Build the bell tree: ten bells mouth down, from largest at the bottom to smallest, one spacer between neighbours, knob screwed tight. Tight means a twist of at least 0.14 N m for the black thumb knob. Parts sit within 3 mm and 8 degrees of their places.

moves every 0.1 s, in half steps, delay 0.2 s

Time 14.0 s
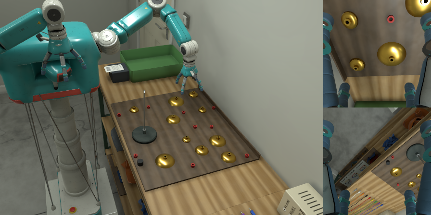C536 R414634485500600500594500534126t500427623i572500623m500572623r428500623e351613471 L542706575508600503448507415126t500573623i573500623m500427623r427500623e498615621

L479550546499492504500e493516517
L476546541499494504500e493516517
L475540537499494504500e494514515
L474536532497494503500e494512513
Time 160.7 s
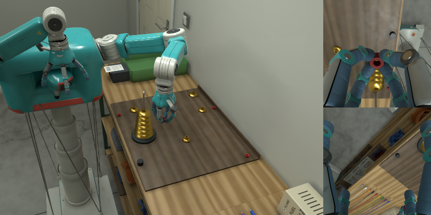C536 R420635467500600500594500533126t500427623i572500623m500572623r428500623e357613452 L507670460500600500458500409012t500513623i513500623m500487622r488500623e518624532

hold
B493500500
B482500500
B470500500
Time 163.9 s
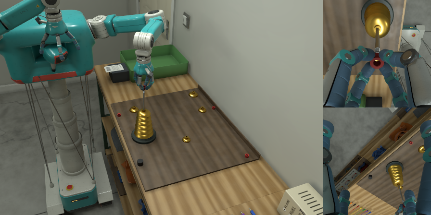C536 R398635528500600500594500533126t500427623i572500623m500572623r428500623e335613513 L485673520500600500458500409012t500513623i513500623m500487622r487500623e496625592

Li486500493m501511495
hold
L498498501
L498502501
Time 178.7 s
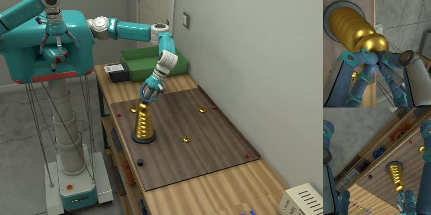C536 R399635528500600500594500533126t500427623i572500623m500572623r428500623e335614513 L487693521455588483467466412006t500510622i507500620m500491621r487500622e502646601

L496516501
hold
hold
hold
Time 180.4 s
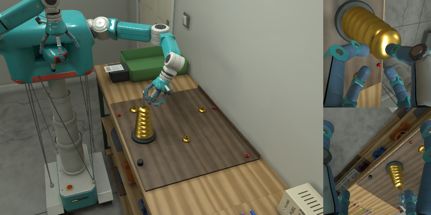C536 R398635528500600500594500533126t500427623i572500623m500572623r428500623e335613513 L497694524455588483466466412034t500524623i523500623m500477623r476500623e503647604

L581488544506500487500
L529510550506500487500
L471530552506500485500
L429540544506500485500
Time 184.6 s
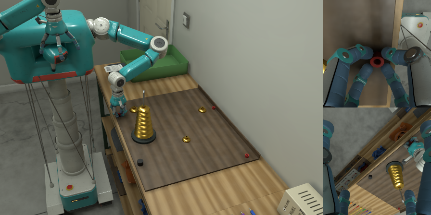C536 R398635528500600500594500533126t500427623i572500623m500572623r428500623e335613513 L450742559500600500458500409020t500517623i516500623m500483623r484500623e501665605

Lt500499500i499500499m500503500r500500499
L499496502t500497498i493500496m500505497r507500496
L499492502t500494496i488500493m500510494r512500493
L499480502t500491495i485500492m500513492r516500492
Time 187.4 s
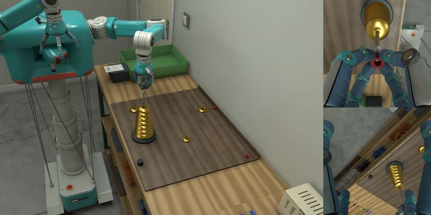C536 R398635527500600500594500533126t500427623i572500623m500572623r428500623e335614513 L486673520499600500459500409012t500513622i512500623m500487622r487500623e497635590

hold
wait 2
L499498504
L497500503
L498504501
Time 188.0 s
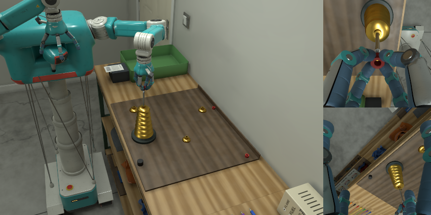C536 R398635528500600500594500533126t500427623i572500623m500572623r428500623e335614513 L486674520499600500459500409012t500513622i512500623m500487622r487500623e497635590

L498506501
L498506501
L499506502
L499504502i486501493r514501493
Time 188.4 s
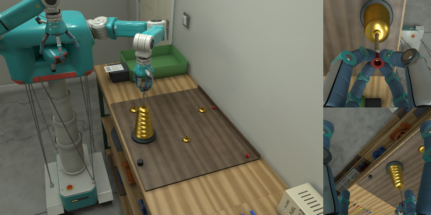C536 R398635527500600500594500533126t500427623i572500623m500572623r428500623e335614513 L485675520499600500459500409012t500513622i512500623m500487622r487500623e498636591

L497500503
hold
Li486501493r513501493
Li486501493r513501493
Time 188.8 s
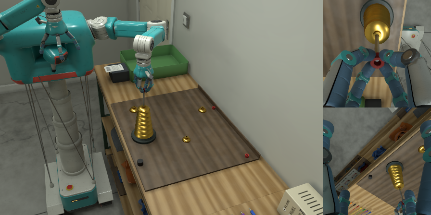C536 R398635527500600500594500533126t500427623i572500623m500572623r428500623e335614513 L485677520500600500459500409012t500513622i512500623m500488622r487500623e498636591

L499502502498500506500i486501493r513501493
L501510502493502519500i486501493r513501493
L503518503487502530500i486501493r513501493
L503524505486500534500i486501493r513501493
L501528504488500534500i486502493r513502493
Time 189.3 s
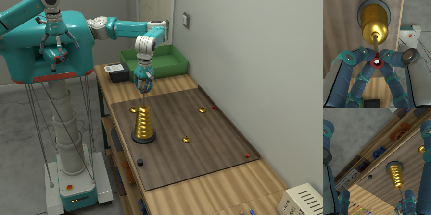C536 R398635527500600500594500533126t500427623i572500623m500572623r428500623e335614513 L485678520493600498459495409012t500513622i512500623m500488622r487500623e499637592

L503534505489500532500i486502493r513502493
L501542504489500532500i486502493m500511495r513502494
L501548502488500534500i486502493m500510495r513502493
L500546500490500526500t500491495i486502493r514502493
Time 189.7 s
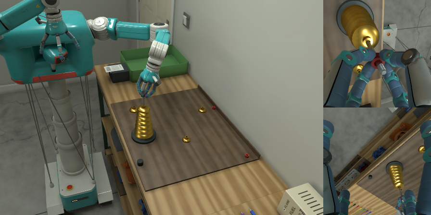C536 R398635528500600500594500533126t500427623i572500623m500572623r428500623e335614513 L486684520469594488462477410012t500513623i512500623m500488622r487500623e501643599

L498538499i487502494r515502492
L496528501t500490495i487502494m500509496r515502492
L495522503i488502494r515502492
L495516503i487502494r515502492
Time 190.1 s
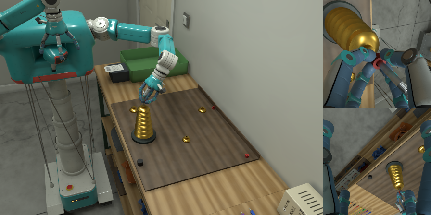C536 R398635528500600500594500533126t500427623i572500623m500572623r428500623e335614513 L486692520454587482467464412012t500514623i511500623m500488621r486500624e502649602

Li487503494m500508497r515502492
Li487503494r515503492
Li487503494r515503492
Lt500489494i487503494r515503492
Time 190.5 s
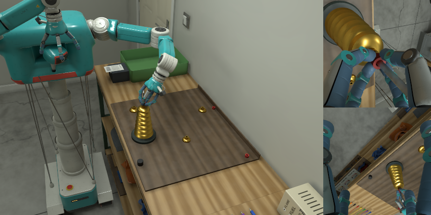C536 R398635528500600500594500533126t500427623i572500623m500572623r428500623e335614513 L486695520454587482468464412012t500514623i512500623m500488621r486500623e502650602

Lt500495497i493501497m500504498r508501496
Lt500501500i499500500m500501500r501500500
L496500501t500502500i501500500m500499500r499500500
Lt500502500i503500500m500497500r497500500
Lt500503500i503500500m500496500r496500500
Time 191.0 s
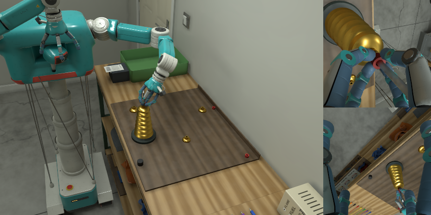C536 R398635528500600500594500533126t500427623i572500623m500572623r428500623e335614513 L486695521454587482468464412014t500515623i513500623m500488622r485500624e502650602

Lt500507500i509500500m500491501r492500500
L505492505t500507500i512500499m500489501r492500499
L514484508i509500500m500493501
L532476513i504500500
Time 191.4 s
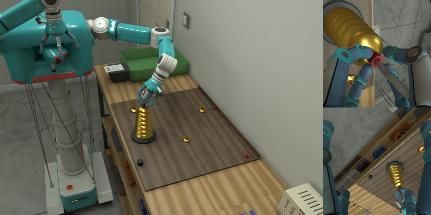C536 R398635528500600500594500533126t500427623i572500623m500572623r428500623e335614513 L486695520453587482467465412026t500521623i519500623m500481622r480500624e502651602

L548472520501500498500t500501500
L545482540502500492500m500499500
L521506564506500487500
L491530576507500483500
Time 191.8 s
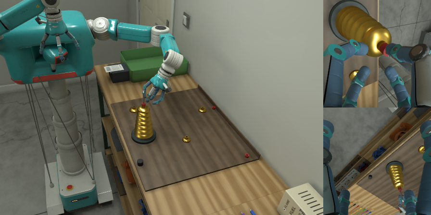C536 R398635527500600500594500533126t500427623i572500623m500572623r428500623e335614513 L494691524455587482467465412034t500524623i525500623m500476623r476500623e503649604

L467544574507500481500e505474570
L455548572508500479500
L453546572508500477500
L452546574508500477500
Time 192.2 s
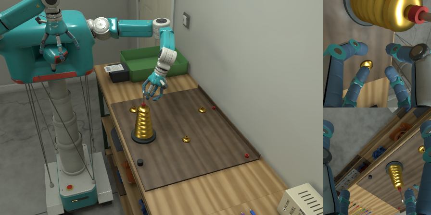C536 R398635528500600500594500533126t500427623i572500623m500572623r428500623e335613513 L491699539466593487463474411035t500524623i525500623m500476623r475500623e504644617

L450548573508500477500
L450552573508500477500
L453552570508500477500
L457554565507500481500
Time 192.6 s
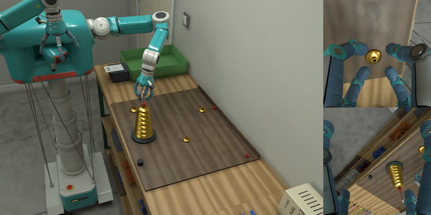C536 R398635528500600500594500533126t500427623i572500623m500572623r428500623e335613513 L481710555483598493460487409035t500524623i525500623m500476623r475500623e504640627

L460558559507500483500
L465556548506500487500
L476550535504500493500
L485542523501500496500
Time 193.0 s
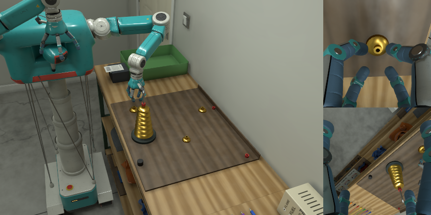C536 R398635528500600500594500533126t500427623i572500623m500572623r428500623e335613513 L472723569497600499459498409035t500524623i525500623m500476623r475500623e504642630

L494532513501500498500
L496518505
L499506502
hold
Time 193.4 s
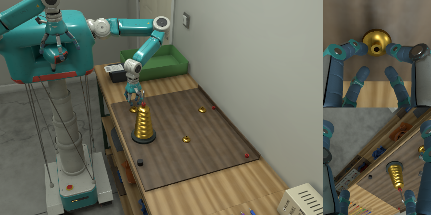C536 R398635528500600500594500533126t500427623i572500623m500572623r428500623e335613513 L469732573500600500459500409035t500524623i525500623m500476623r475500623e504647629

hold
hold
L499516502
L500534500
L500532500
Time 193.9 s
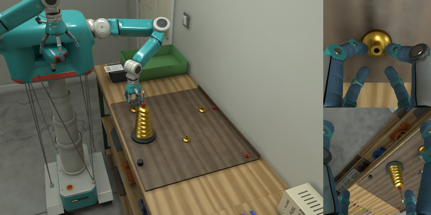C536 R398635528500600500594500533126t500427623i572500623m500572623r428500623e335613513 L469733573500600500459500409035t500524623i525500623m500476623r475500623e504648629

L500518500
L499508502
L499500502
hold
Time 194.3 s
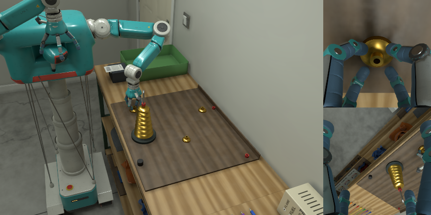C536 R398635528500600500594500533126t500427623i572500623m500572623r428500623e335613513 L469739573500600500459500409035t500524623i525500623m500476623r475500623e504653628

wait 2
Lt500495500i496500500m500504500r504500500
L499498502i495500500
Lt500495500m500504500r504500500
Lt500495500i495500500m500504500r505500500
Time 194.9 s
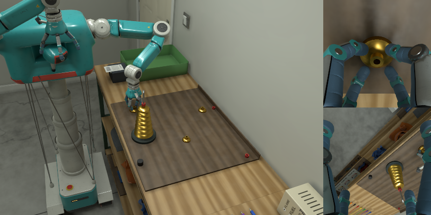C536 R398635528500600500594500533126t500427623i572500623m500572623r428500623e335613513 L469740573500600500459500409031t500522623i523500623m500477623r477500623e504653628

L500498500t500495500i495500500m500504500
L500500500t500495500i495500500m500505500r505500500
L499500502t500495500i495500500m500505500r505500500
Lt500495500i495500500m500505500r505500500
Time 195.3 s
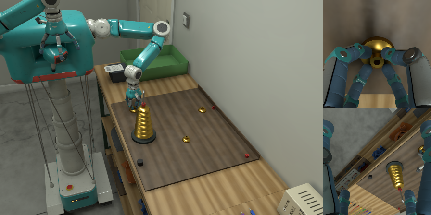C536 R398635528500600500594500533126t500427623i572500623m500572623r428500623e335613513 L470740573500600500459500409021t500516623i518500623m500482623r482500623e504653628

Lt500497500i494500500m500506500r506500500
Lt500499499i493500499m500506500r506500500
L499500504t500496498i497500499m500502499r502500499
L499496504t500493497i493500496m500507496r507500496
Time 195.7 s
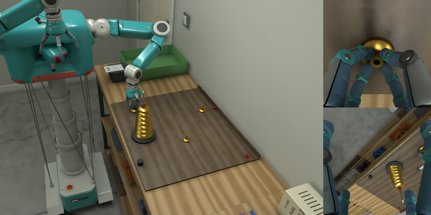C536 R398635528500600500594500533126t500427623i572500623m500572623r428500623e335613513 L469740572500600500459500409015t500513624i514500624m500485624r486500624e504653628

L499482502t500489495i488500493m500512493r512500493
L502462501t500489494i486500492m500515492r514500492
L502440492
L505422483t500490495
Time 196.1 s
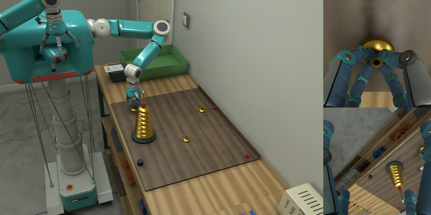C536 R399635528500600500594500533126t500427623i572500623m500572623r428500623e335613513 L470737573500600500459500409012t500512624i513500623m500486623r487500623e504652628

L509410469m500514493
L514404458
L516402452e498464479
L513404454
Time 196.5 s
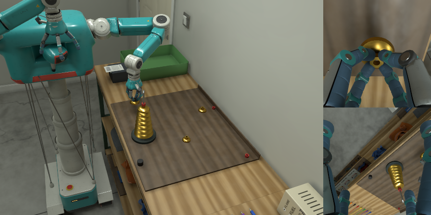C536 R398635528500600500594500533126t500427623i572500623m500572623r428500623e335613513 L471721568500600500459500409012t500512623i513500623m500486623r487500623e504644628

L514402452
L514402452
L512404451
L510406451
